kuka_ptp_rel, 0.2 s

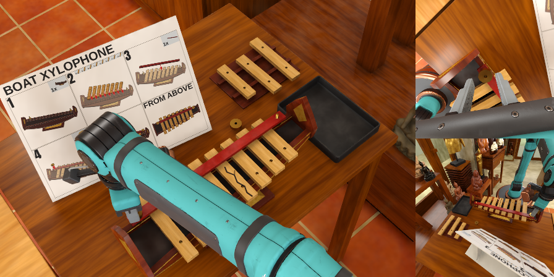R joints -19 8 91 0 80 122, 705 221 168, 0 -1 -100, 97 -23 0, 40. Camera 160 292 1140, 52 -24 -82, -49 -87 -5

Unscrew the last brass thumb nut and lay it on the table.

PTP_REL {A1 0.09, A2 0.03, A3 0.01, A4 0.00, A5 -0.04, A6 -0.09}
